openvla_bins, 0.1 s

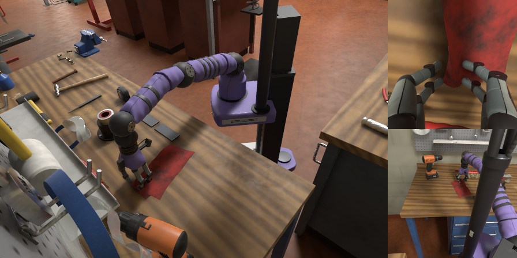R -202 184 891, 5 79 61, 80 34 -49, 35, tips 18 -26 147, 18 26 146, -18 25 146, -18 -26 146. Camera 1618, -11 -72 -68

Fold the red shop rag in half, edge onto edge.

128 128 128 128 128 128 60 128 130 128 128 126 128 128 126 128 128 130 128
